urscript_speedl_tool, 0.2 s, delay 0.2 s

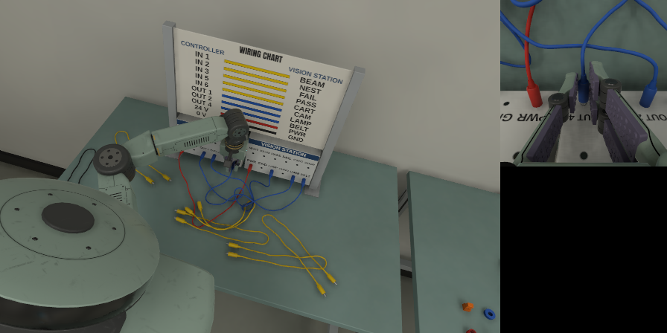R 50 969 844, 4 98 17, -97 -1 25, 12. Base. Camera 1041, 9 75 66, 99 -12 0

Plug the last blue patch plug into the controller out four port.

speedl(in_tool([-0.009, -0.002, 0.000, 0.00, 0.00, 0.00]), a=5)
rq_move(254)
set_base([0.000, 0.000, 0.00])
